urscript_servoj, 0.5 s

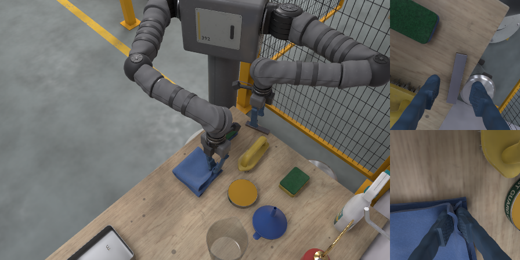R joints 88 -3 -94 73 -128 99 -112, 552 124 30, 14 2 -99, 38 92 7, 5. L joints 99 61 -99 144 -121 104 -50, 317 222 72, 0 0 -100, -98 17 0, 44. Camera 1100 289 1086, -53 -22 -82, -33 94 -5
servoj([1.5427, -0.0437, -1.6447, 1.2716, -2.2356, 1.7293, -1.9489]) # right
rq_move(244) # right
servoj([1.7279, 1.0658, -1.7233, 2.5109, -2.1051, 1.8154, -0.8765]) # left
rq_move(164) # left

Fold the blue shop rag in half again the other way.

servoj([1.5403, -0.0562, -1.6438, 1.2490, -2.2355, 1.7276, -1.9581]) # right
rq_move(242) # right
